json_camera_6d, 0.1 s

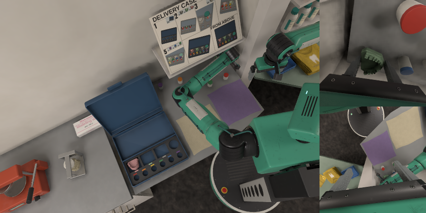R 462 -141 1016, 14 37 92, -98 19 7, 110. L 381 -295 1506, -12 0 99, -77 63 -10, 61. Base. Camera 1365, -14 -37 -92
{"right": {"position": [0.462, -0.141, 1.016], "rotation": [0.147, 0.909, -0.390, -0.979, 0.189, 0.071], "gripper": 0.110}, "left": {"position": [0.381, -0.295, 1.506], "rotation": [0.626, 0.777, 0.073, -0.771, 0.630, -0.097], "gripper": 0.061}, "base": [0.000, 0.000, 0.000]}

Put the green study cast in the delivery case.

{"right": {"position": [0.462, -0.141, 1.016], "rotation": [0.147, 0.910, -0.388, -0.979, 0.189, 0.070], "gripper": 0.110}, "left": {"position": [0.383, -0.291, 1.486], "rotation": [0.603, 0.770, 0.208, -0.778, 0.625, -0.060], "gripper": 0.054}, "base": [0.000, 0.000, 0.000]}
